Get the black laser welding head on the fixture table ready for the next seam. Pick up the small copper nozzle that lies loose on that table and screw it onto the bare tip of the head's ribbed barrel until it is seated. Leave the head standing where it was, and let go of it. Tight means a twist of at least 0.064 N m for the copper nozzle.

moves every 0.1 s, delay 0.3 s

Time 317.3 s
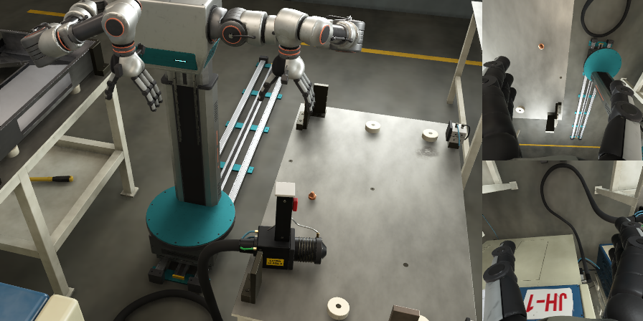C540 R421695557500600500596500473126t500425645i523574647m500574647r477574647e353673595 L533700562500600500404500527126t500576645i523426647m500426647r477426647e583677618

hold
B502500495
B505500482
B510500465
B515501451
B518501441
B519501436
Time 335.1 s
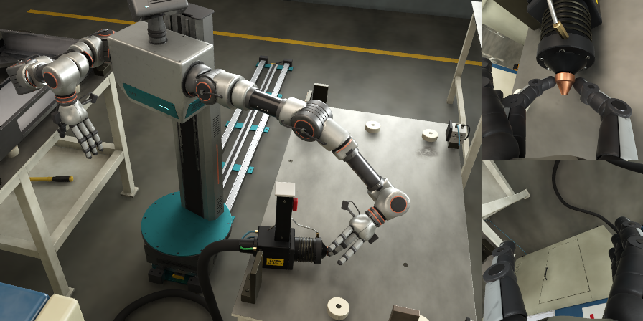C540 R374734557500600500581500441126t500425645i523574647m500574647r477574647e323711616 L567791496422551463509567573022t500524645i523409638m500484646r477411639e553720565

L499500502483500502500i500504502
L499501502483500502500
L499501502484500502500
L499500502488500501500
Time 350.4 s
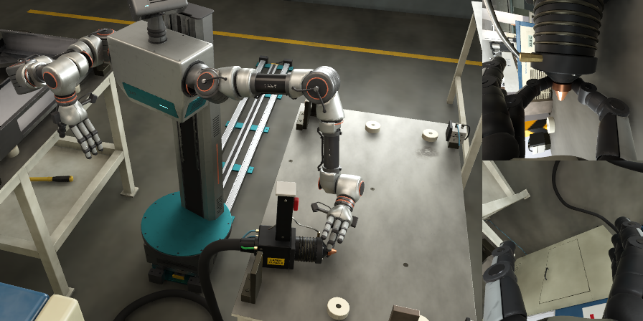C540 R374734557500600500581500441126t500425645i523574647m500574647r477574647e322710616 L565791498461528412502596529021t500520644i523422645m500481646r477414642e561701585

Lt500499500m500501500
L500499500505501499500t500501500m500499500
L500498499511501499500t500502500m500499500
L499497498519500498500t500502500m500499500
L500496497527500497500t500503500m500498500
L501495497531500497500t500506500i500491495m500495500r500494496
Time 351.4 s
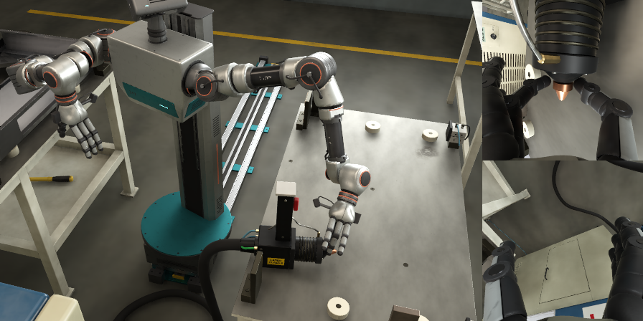C540 R374734557500600500581500441126t500425645i523574647m500574647r477574647e322710616 L565790498463562431506576565030t500524645i523421645m500477647r477413641e556688583

L499500496533500498500t500497500i500493494m500504499r500493494
L500500496533500497500t500495500m500506499
L500500497531500498500m500506500
L500501498523499499500t500501500m500505500
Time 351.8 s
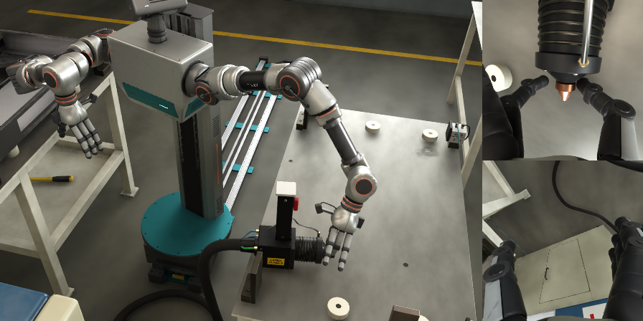C540 R374734557500600500581500441126t500425645i523574647m500574647r477574647e322710616 L565790496466591476509529595037t500528645i523401632m500474647r477404635e541683563

L500501499514500499500t500501500m500505500r500498498
L500499500507500500500t500497499m500503499
Lt500491498i500502502m500509497r500501500
L500500500499500500500t500485496i500505504m500516493r500503503
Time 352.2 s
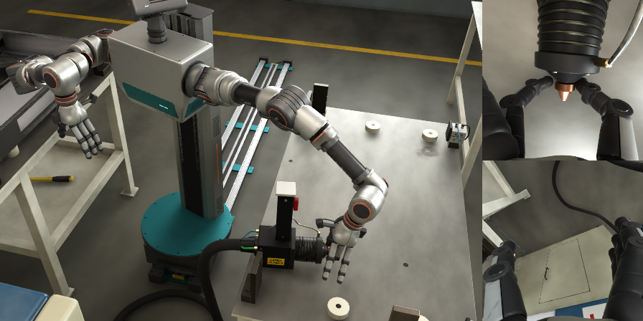C540 R374734557500600500581500441126t500425645i523574647m500574647r477574647e322710616 L565791496470594513508489599028t500526645i523398629m500480647r477399631e533698548

L500500500498500500500t500484495i500508506m500520491r500505504
L500499500495500501500i500506505r500506504
L500499500490500501500i500506505m500521491r500506504e500480507
L500499502480500502500i500507505r500507504
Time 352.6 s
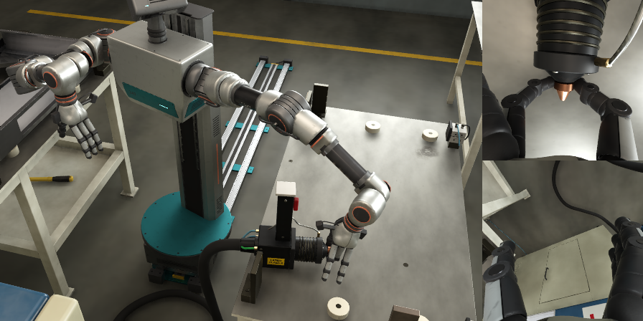C540 R374734557500600500581500441126t500425645i523574647m500574647r477574647e322710616 L565790496470594516508485599022t500522644i523401632m500483646r477403634e533702547

L500499503472500502500t500485495i500506504m500520492r500507504
L501499505469500502500r500507504
L501500506468500503500i500504502r500507504e529479545
L500501505468500503500t500486495i500505503m500521491r500507504e530491544
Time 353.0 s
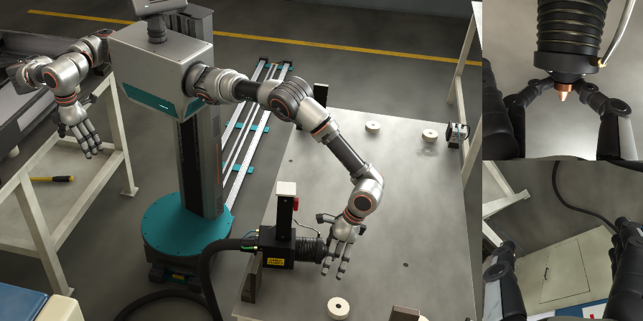C540 R374734557500600500581500441126t500425645i523574647m500574647r477574647e322711616 L565790496467594495509509599021t500522645i523409639m500484645r477411639e535692551

L500502505468500503500e529502541
L500502505468500503500i500505502r500504502e530513540
L500503505467500502500e529523536
L500504504468499502500
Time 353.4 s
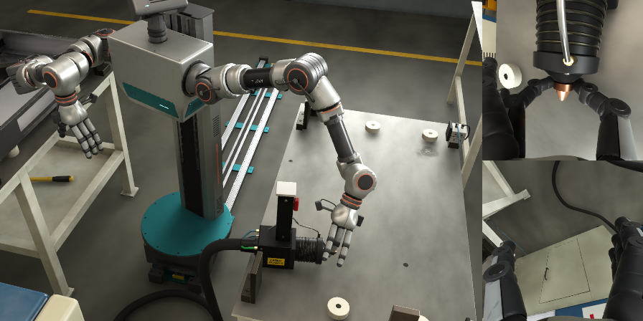C540 R374734557500600500581500441126t500425645i523574647m500574647r477574647e322710616 L565790497464582456508549587021t500521644i523414641m500483646r477418643e546683570

L500504503469499502500i500504502r500501500
L499503502476500502500
L500502501485500501500t500490496i500502501m500517493
L500501501492500500500t500496499i500499499m500507498
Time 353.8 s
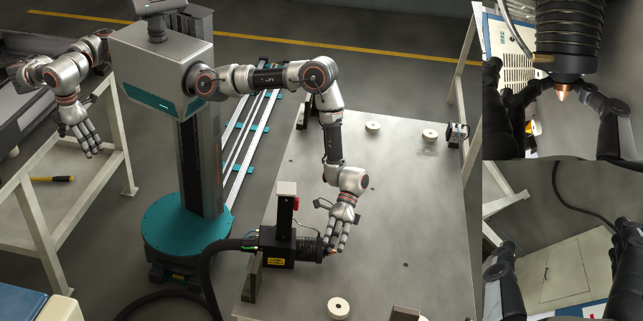C540 R374734557500600500581500441126t500425645i523574647m500574647r477574647e322710616 L565791498461550423504585553021t500521644i523419643m500483646r477422645e558692584

L499500500498500500500t500501500i500497499m500501500r500499500
L500499500504500500500t500502500m500500499
L500498499509500499500t500503500m500499499
L499498498518501498500t500503500m500499499
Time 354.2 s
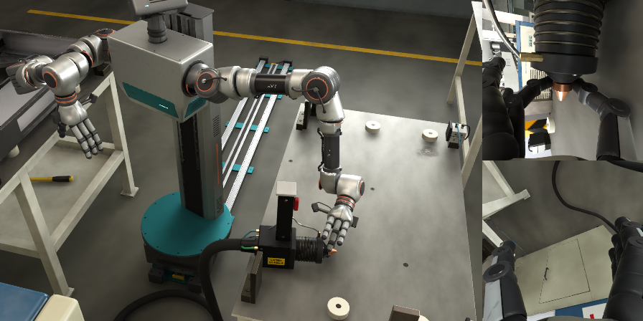C540 R374734557500600500581500441126t500425645i523574647m500574647r477574647e322710616 L565791498461528412502596529022t500521644i523421644m500481647r477422645e561701584

L500496498527501498500t500505500i500498498m500495500r500497499
L500496498532500497500t500505500i500489494m500494500r500487493
L500496496532500497500i500486492r500486492
L500496495532500497500t500501500i500487491m500498500r500488492
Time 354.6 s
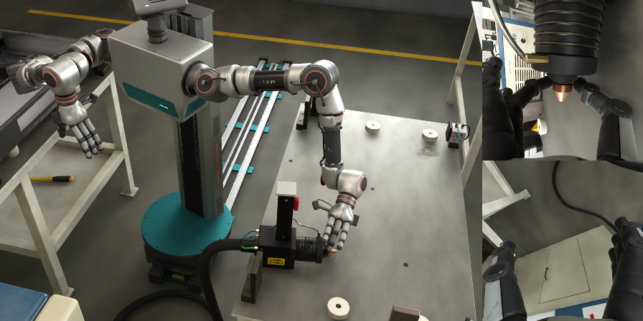C540 R374734557500600500581500441126t500425645i523574647m500574647r477574647e322710616 L565791498461546420504587549028t500524644i523418644m500479646r477421645e560696585

L500498495533500497500i500490492r500491493
L500499495533500498500i500492493r500491493
L499500496534500498500t500499501m500501501r500492493
L499500497533500498500t500493501m500507501
